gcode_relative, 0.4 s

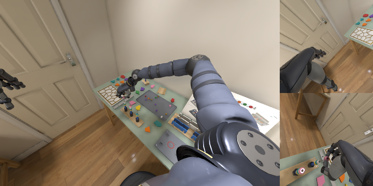R 592 -185 162, -1 0 -100, 58 82 -1, 5, tips 18 33 106, 19 60 108, 6 44 64, -10 42 57, -22 41 52. L 549 217 439, 0 0 -100, -100 0 0, 96, tips 15 12 123, 21 -106 124, 4 -106 125, -13 -107 122, -28 -104 102. Base. Head -31 44. Camera 121 -42 670, 62 -37 -69, -51 -86 0

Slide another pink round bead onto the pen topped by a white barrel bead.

T1 G91 G1 X0.3 Y-0.1 Z-20.3 A0.0 B0.0 C0.0 S0.0
